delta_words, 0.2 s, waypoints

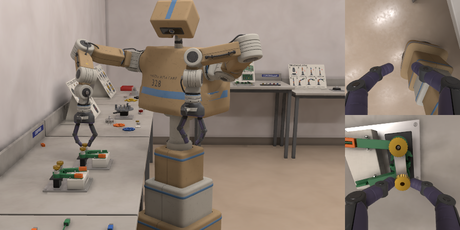R -387 510 1889, 0 100 0, -99 0 13, 20, tips 0 -19 146, 0 18 146. L 77 413 1590, 0 100 1, -91 0 42, 27, tips 0 22 146, 0 -22 146. Base. Camera 602, 0 20 98, 100 -1 0

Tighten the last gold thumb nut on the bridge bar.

R near 1 cw 27 close 15t500510496i500484494 L right 0 open 1t500501500i500500500 B500500500
